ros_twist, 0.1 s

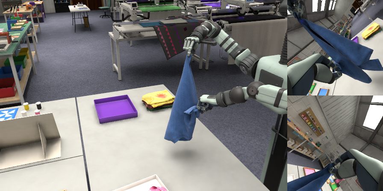R 528 -95 566, 49 46 -74, 54 51 67, 0, tips 12 33 103, 15 45 104, 5 38 52, -8 36 47. L 510 17 336, 22 -31 -93, -54 75 -38, 0, tips 14 -34 103, 15 -46 104, 6 -38 53, -8 -36 47. Base. Camera 1043 870 893, -26 -86 -44, -95 30 -3

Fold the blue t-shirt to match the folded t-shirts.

right_twist: {linear: {x: 0.000, y: 0.000, z: 0.000}, angular: {x: 0.00, y: 0.00, z: 0.00}}
right_gripper: {position: 0.000}
right_thumb: {thumb_x: 0.000, thumb_y: 0.000, thumb_z: 0.000}
right_index: {index_x: 0.000, index_y: 0.000, index_z: 0.000}
right_middle: {middle_x: 0.000, middle_y: 0.000, middle_z: 0.000}
right_ring: {ring_x: 0.000, ring_y: 0.000, ring_z: 0.000}
left_twist: {linear: {x: 0.000, y: 0.000, z: 0.000}, angular: {x: 0.00, y: 0.00, z: 0.00}}
left_gripper: {position: 0.000}
left_thumb: {thumb_x: 0.000, thumb_y: 0.000, thumb_z: 0.000}
left_index: {index_x: 0.000, index_y: 0.000, index_z: 0.000}
left_middle: {middle_x: 0.000, middle_y: 0.000, middle_z: 0.000}
left_ring: {ring_x: 0.000, ring_y: 0.000, ring_z: 0.000}
cmd_vel: {linear: {x: 0.000, y: 0.000}, angular: {z: 0.00}}
